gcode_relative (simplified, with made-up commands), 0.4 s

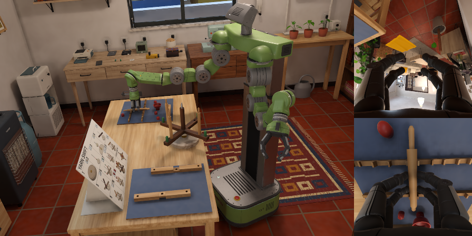R 627 -437 33, 0 0 -100, -41 -91 0, 12, tips 18 -14 145, 18 14 146, -18 14 145, -18 -14 146. L 356 672 242, 54 47 -70, -66 76 0, 37, tips 19 27 146, 18 -26 146, -18 -26 146, -18 26 147. Base. Camera 1081 1455 1032, -32 -81 -50, -91 41 -7

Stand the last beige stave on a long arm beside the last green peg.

T1 G91 G1 X-0.4 Y0.7 Z9.3 A0.0 B0.0 C0.0 S0.1
T2 G91 G1 X0.0 Y0.0 Z0.0 A0.0 B0.0 C0.0 S36.8
